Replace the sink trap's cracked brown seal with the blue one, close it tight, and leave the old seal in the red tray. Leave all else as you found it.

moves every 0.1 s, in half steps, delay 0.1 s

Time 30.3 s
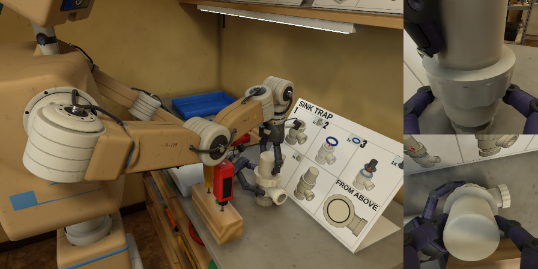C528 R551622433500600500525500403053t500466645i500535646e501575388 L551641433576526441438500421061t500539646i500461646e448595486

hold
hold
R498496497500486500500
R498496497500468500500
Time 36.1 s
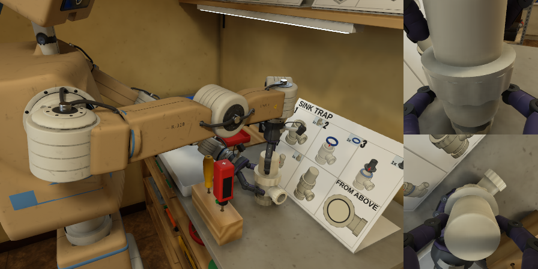C528 R551621433500600500465499406060t500463646i500539647e508556385 L551641433576526440438500421061t500539646i500461646e448594486

R494498495500514500500t500496500i500504500
R494498495500532500500i500501500
R494498495500554500500
R494496495499574498500
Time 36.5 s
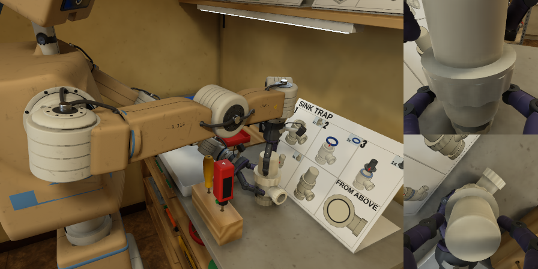C528 R551621433500600500450499413070t500457646i500543647e508557385 L551641433576526440438500421061t500539646i500461646e448594486

R494496495499590498500e497518500
R492496496500604500500
R492498496502610499500
R495498496500610500500
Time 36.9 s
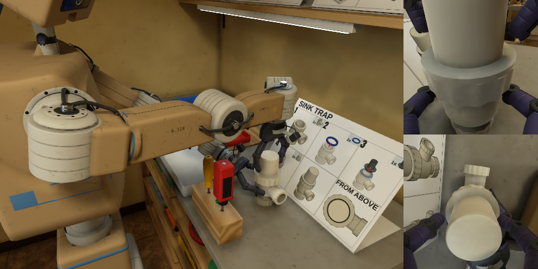C528 R551621433500600500407499464069t500457646i500543647e508561385 L551641433576526440438500421061t500539646i500461646e448595486

R495498496500612500500
R492496496500610500500e486536505
R492496496499608498500e483538504
R493498497499610498500
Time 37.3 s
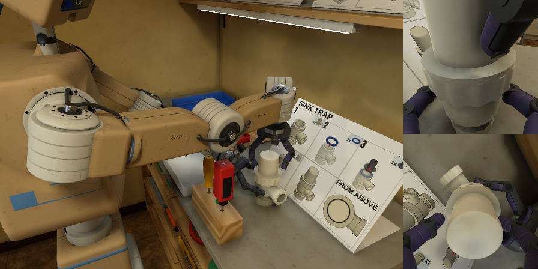C528 R551621433500600500409500542069t500457646i500543647e505568386 L551641433576526440438500421061t500539646i500461646e448594486

R495498496499610498500
R495498496500608500500
R493496497500608500500
R493496497499610498500
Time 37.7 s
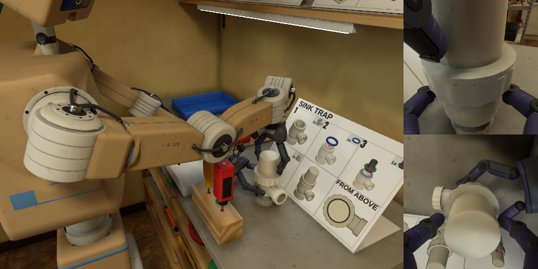C528 R551621433499600500468500595069t500457646i500543647e502573387 L551641433576526440438500421061t500539646i500461646e448594486

R495496496499608498500
R496496498499610498500
R496496498499608498500
R496496498500608497500
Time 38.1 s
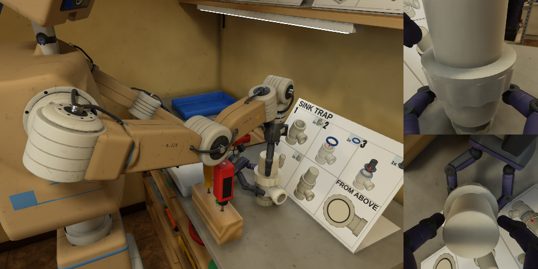C528 R551621433500600499546501589069t500457646i500543647e501574388 L551641433576526440438500421061t500539646i500461646e448594486

R498498497502608499500
R498498497500608500500
R497496495499608498500e502486506
R495496496499608498500e501494502
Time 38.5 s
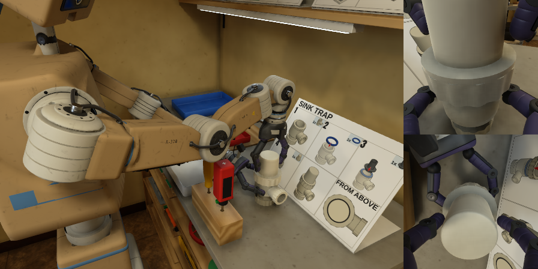C528 R551621433500600500596500529069t500457646i500543647e501573389 L551641433576526440438500421061t500539646i500461646e448594486

R495498496500610500500e502498499
R495496496500610500500
R495496496499612498500e501494502
R495496496500610497500
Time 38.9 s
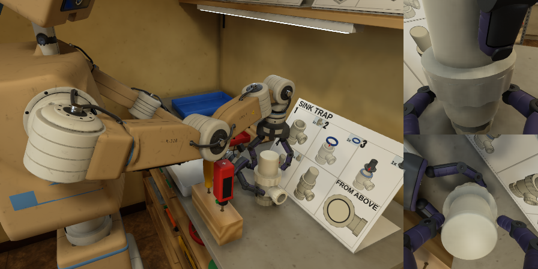C528 R551621433500600499588500452069t500457646i500543647e501573389 L551641433576526440438500421061t500539646i500461646e448595486

R495498496502610499500e503496500
R496498498500608500500e503492500
R498496497500610500500
R498496497499608498500e501490502
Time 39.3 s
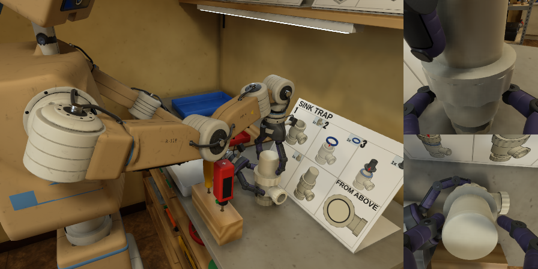C528 R551621433500600499527500404069t500457646i500543647e500573389 L551641433576526440438500421061t500539646i500461646e448594486

R498496497499598498500
R498498497500582500500e503492500
R496498498502562499500
R495498496500542500500
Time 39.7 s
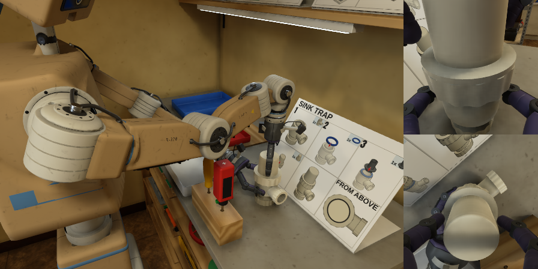C528 R551621433500600499462499408069t500457646i500543647e501573389 L551641433576526440438500421061t500539646i500461646e448595486

R495496496500522500500
hold
hold
Rt500505500i500495500
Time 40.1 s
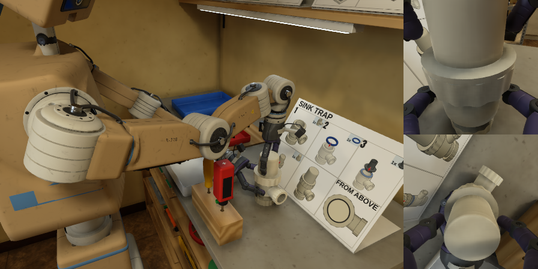C528 R551621433500600500449499414069t500457646i500543647e501573389 L551641433576526440438500421061t500539646i500461646e448595486

hold
Rt500505500i500495500
Rt500505500i500495500
Rt500505500i500495500
Ri500499500
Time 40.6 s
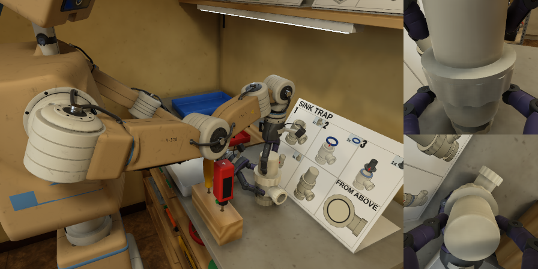C528 R551621433500600500450499414056t500465646i500537647e501573389 L551641433576526440438500421061t500539646i500461646e448595486

Rt500510498i500484497
Rt500522494i500467490
Rt500531490i500454482
hold
Rt500532490i500455482
hold
Rt500531489
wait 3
R495496496500498500500
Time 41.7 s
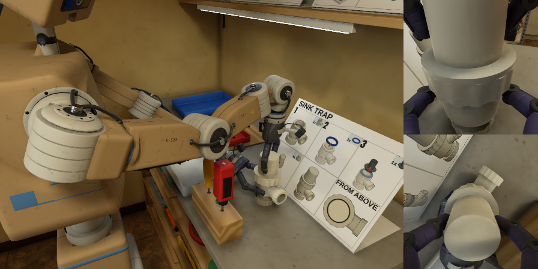C528 R551621433500600500450499414053t500466645i500536646e501573389 L551641433576526440438500421061t500539646i500461646e448595486

R495496496500486500500
R497494495500470500500
R497494495500452500500
R495494496500436500500
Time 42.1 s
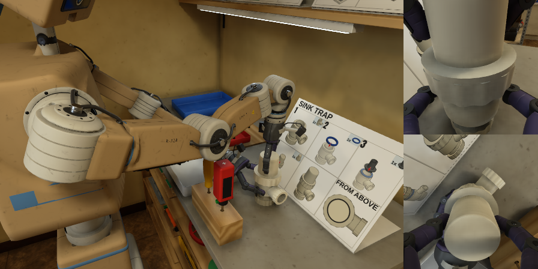C528 R551621433500600499468499405053t500466645i500536646e501574389 L551641433576526440438500421061t500539646i500461646e448595486

R495494496500420500500
R495494496500410500500
R497494495500408500500
R497494495500408500500
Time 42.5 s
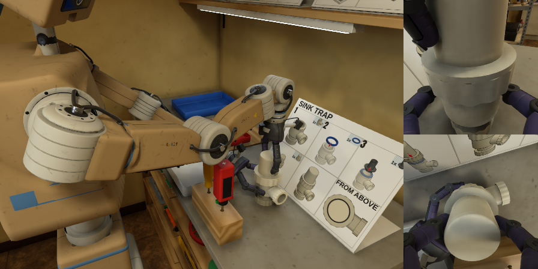C528 R551621433500600499529499404053t500466645i500535646e501575388 L551641432576526440438500421061t500539646i500461646e448595486

R498494497500406500500
R496494498500406500500e514476495
R495494496500408500500
R495494496500408500500
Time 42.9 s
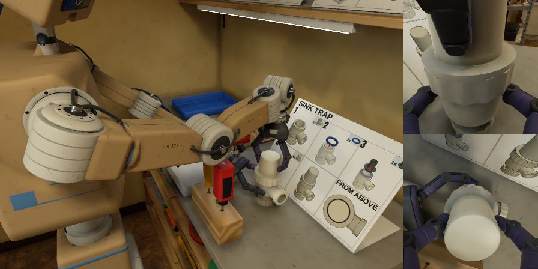C528 R551621433500600500583500444053t500466645i500535646e502573387 L551641432576526440438500421062t500539646i500461646e448594485

R497494495500408500500
R496494498500408500500
R496494498500408500500
R495492496500404500500
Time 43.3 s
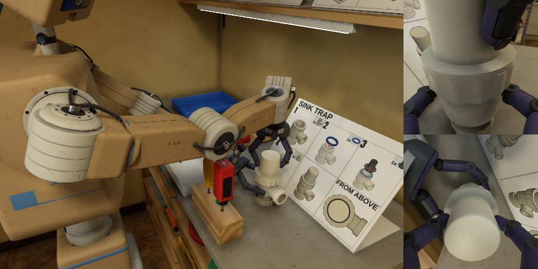C528 R551621433500600500600500509053t500466645i500535646e505568386 L551641433576526441438500421062t500539646i500461646e448594485

R497492495500408500500
R496494498500406500500
R496494498502406499500
R495492496502406499500
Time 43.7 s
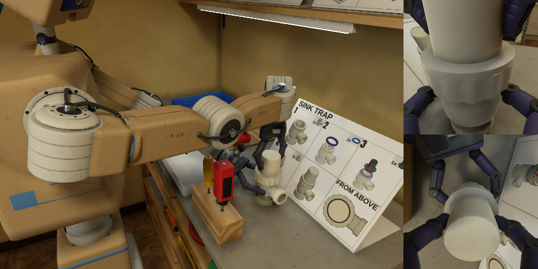C528 R551621433500600500572500569053t500466645i500535646e507561385 L551641433576526441439500421062t500539646i500461646e448594486

R495492496500406500500
R495492496500408500500
R495492496500406500500
R495492496500410500500e500494500
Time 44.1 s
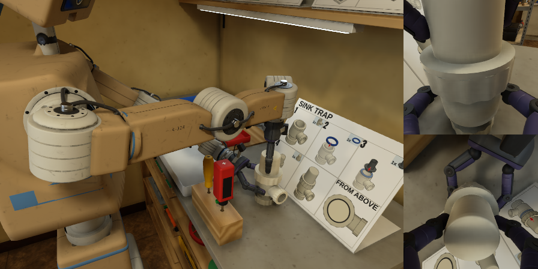C528 R551621433500600499512501599053t500466645i500535646e508557385 L551641433576526441439499421061t500539646i500461646e448594486

R495492496502420499500e500506503
R495492496502436499500e500506503
R495492496500454500500
R493492497500472500500
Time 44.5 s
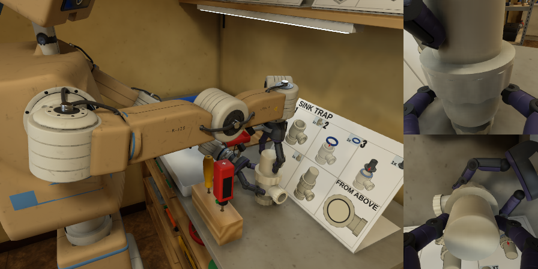C528 R551620433500600500464500593053t500466645i500535646e508558385 L551641433576526440439499421061t500539646i500461646e448594486

R493490497499486498500
R495490496
R495490496
hold
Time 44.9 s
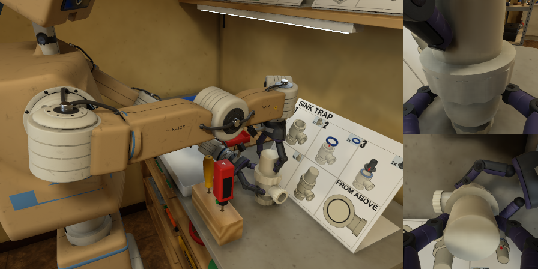C528 R551620433500600500458500591053t500466645i500536646e508558385 L551641433576526440438499421061t500539646i500461646e448594486

R495490496
hold
R495490496500500500500
R495490496500488500500
R496492498500470500500
R496492498502450499500
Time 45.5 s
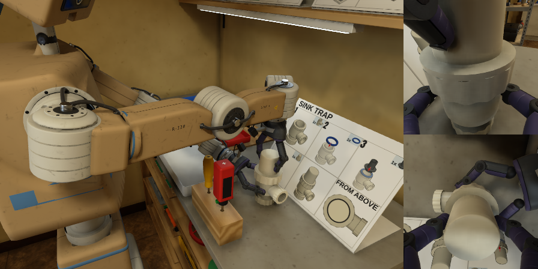C528 R551620433499600500448500586053t500466645i500536646e508557385 L551641433576526440439499421061t500539646i500461646e448594486

R493492497500436497500e498506501
R495492496499422498500e497508500
R495492496500416500500
R493490497500410500500
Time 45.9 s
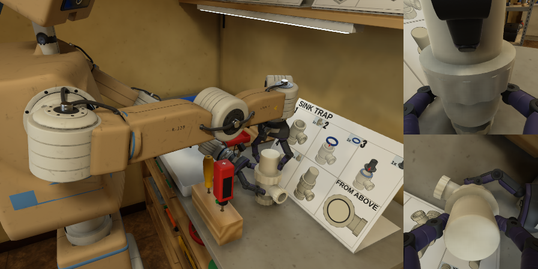C528 R551620433499600500412499547053t500466645i500536646e508558385 L551641433576526440438499421061t500539646i500461646e448594486

R493490497500410500500
R493492497500408500500e497508500
R495492496502408499500
R494492495502408499500
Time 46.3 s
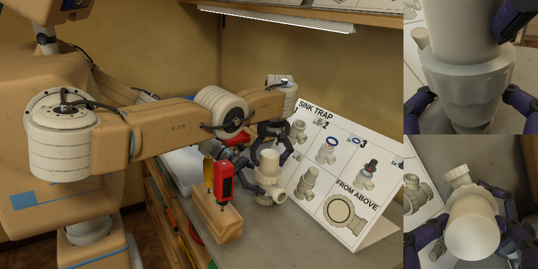C528 R551620433499600500401499483053t500466645i500536646e508558385 L551641433576526440438500421061t500539646i500461646e448594486

R494490495500410500500
R495490496500410500500e498502501
R493492497500412500500e497510500
R493492497500420500500
